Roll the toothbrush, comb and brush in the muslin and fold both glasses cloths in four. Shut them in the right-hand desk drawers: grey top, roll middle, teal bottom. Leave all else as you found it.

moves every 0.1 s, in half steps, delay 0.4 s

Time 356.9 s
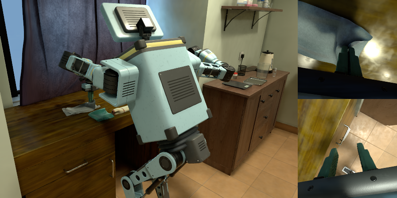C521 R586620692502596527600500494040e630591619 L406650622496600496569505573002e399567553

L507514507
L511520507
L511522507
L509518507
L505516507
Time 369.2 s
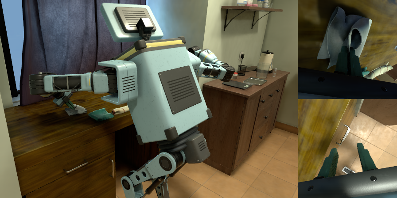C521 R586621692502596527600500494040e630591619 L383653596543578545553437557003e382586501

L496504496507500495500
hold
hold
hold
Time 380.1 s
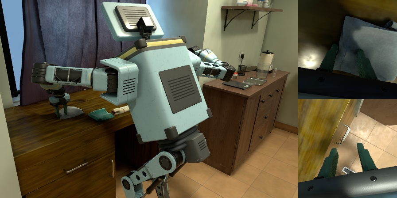C521 R587621692502596527600500494040e630590618 L371660582502600502568497573035e382574511

hold
L500506498500500500496
hold
L500506498498500502496
L498506498498500502496
L498506498498500500496
hold
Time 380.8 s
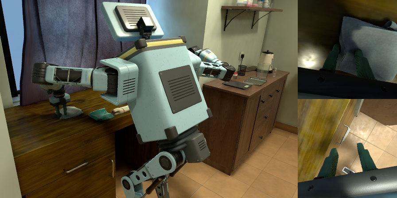C521 R586621692502596527600500494040e630590618 L371660582503600503568496573029e382574511

hold
hold
L500506496498500502496
hold
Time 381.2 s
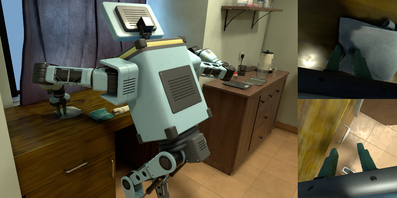C521 R586621692502596527600500494040e630590618 L371660583503600503568496573025e382574511

L500506498498500502496
hold
L500506496500500500497
hold
hold
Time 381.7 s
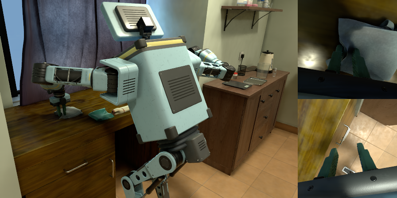C521 R586621692502596527600500494040e630590618 L371660583502600503568497573017e382574511

L498506498
L498506498498500500496
hold
L500506498498500502497
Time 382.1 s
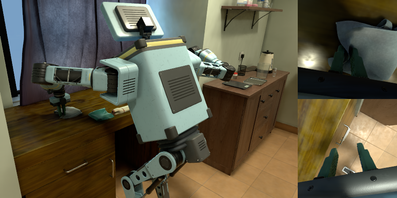C521 R586621692502596527600500494040e630590618 L371660583502600503568496573014e382574511

hold
L500508498498502500497
hold
L500506498500500500497
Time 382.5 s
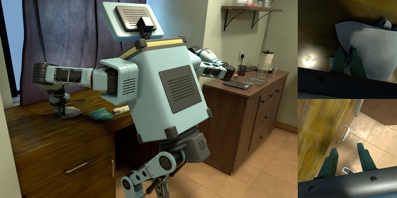C521 R586621692502596527600500494040e630590618 L371660583502600503568496573009e382574511

hold
hold
hold
hold
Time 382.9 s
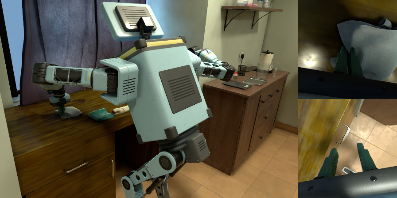C521 R586621692502596527600500494040e630590618 L371660582502600502569497572003e382574511

L500506498498500500505
hold
hold
L504496502500500500500
L506486505502500498500
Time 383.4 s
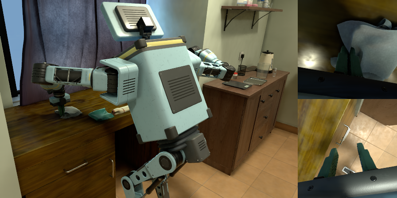C521 R586621692502596527600500494040e630590618 L371660582502600502569497573003e382574511

L505478507
L507474507502500498500
L511472511504500496500
L513470515505500494500
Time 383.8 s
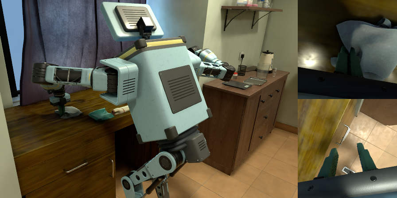C521 R586621692502596527600500494040e630590618 L371658583503600503569496573003e382574511

L515466517505500494500e501480506
L516466520504500496500e502478504
L520472522504500496500
L524480520505500494500
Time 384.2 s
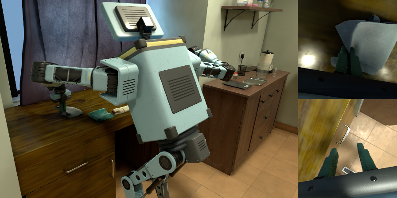C521 R586621692502596527600500494040e630590618 L373653585505600505568493573003e382572510

L522480524505500494500
L524484524504500496500
L524484524504500496500
L524482524504500496500
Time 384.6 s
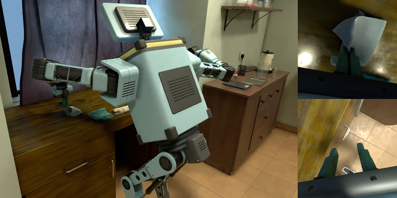C521 R586620692502596527600500494040e630591619 L378646590509599509568487572003e382569511

L526488526504500496500
L527496531504500496500
L529500531
L529498531502500498500e506494527
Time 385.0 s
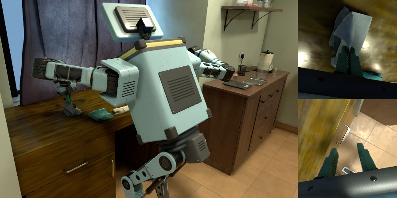C521 R586621692502596527600500494040e630591619 L383643595511599512568484572003e382568514

L531498531504500498500
L528500527502500498500
L517500518
L505500507500500498500
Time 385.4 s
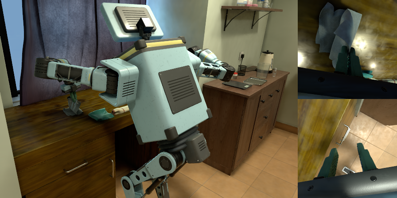C521 R586621692502596527600500494040e630591619 L389642601513598514567481571003e383568519

hold
hold
hold
hold
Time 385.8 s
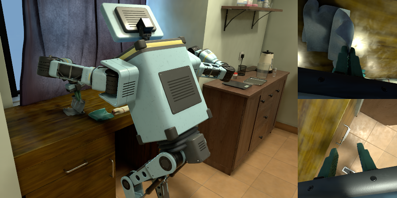C521 R586621692502596527600500494040e630591619 L393642605514598515567480571003e384568522

L504488504500500502500
L507478509498500504500
L509470511495500506500
L507470509494500503500
L507470509496500504500
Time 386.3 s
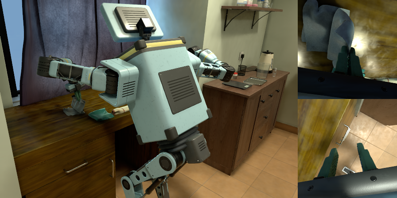C521 R586621692502596527600500494040e630591619 L393640606513598515567480571003e384568522

L507474509496500504500
L513488513493500505500
L517502518493500505500e513490533
L518508520493500507500e515488533
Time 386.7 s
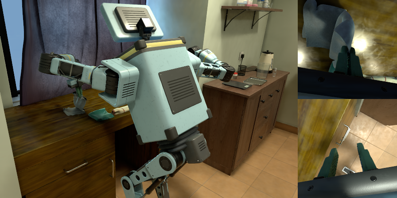C521 R586621692502596527600500494040e630591619 L395635607511599511568485572003e386564526

L517506518493500507500
L519510518493500507500
L517514516493500505500
L511514511498500502500
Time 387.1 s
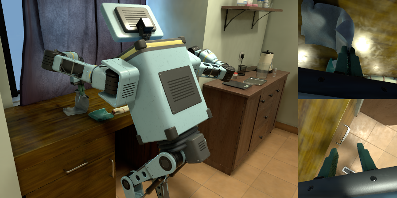C521 R586621692502596527600500494040e630591619 L398634611506600507568491573003e388561532

L506516505502500498500
L502518500504500496500
L500518498
L500512500502500498500
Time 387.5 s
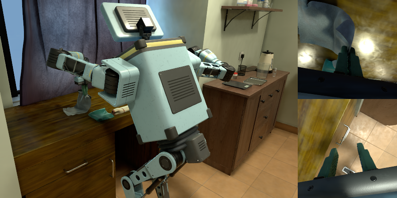C521 R586621692502596527600500494040e630591618 L401637614503600503568496573003e391562538

hold
hold
hold
hold
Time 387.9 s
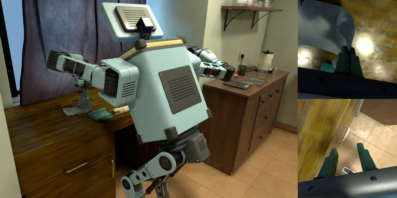C521 R586621692502596527600500494040e630591618 L401640614505600505568493573003e390564537

hold
hold
L498500500
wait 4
L491502489504500496500
L480506480507500493500
L472508473509500491500
L474510474509500491500e484506458
L476508476509500493500e486504459
